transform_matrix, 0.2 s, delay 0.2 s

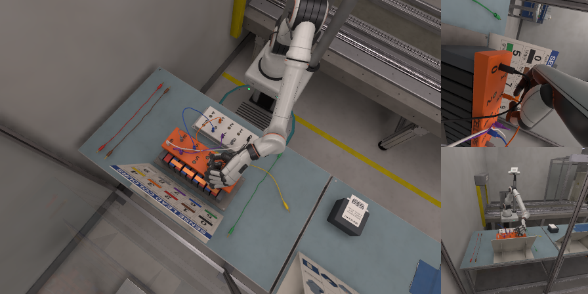R 729 13 168, 26 -86 -43, 95 31 -5, 6, tips 25 46 155, 25 86 157, 9 61 105, -14 57 94, -30 55 85. Base. Camera 943 160 1113, -32 -14 -94, -53 85 5
matrix: -0.178 0.948 0.264 0.729 0.395 0.314 -0.863 0.013 -0.901 -0.049 -0.431 0.168; gripper: 0.006; thumb: 0.025 0.046 0.155; index: 0.025 0.086 0.157; middle: 0.009 0.061 0.105; ring: -0.014 0.057 0.094; little: -0.030 0.055 0.085
base: 0.000 0.000 0.000

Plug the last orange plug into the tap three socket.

matrix: -0.178 0.948 0.264 0.729 0.395 0.314 -0.863 0.013 -0.901 -0.049 -0.430 0.167; gripper: 0.000; thumb: 0.025 0.052 0.155; index: 0.026 0.078 0.157; middle: 0.008 0.062 0.106
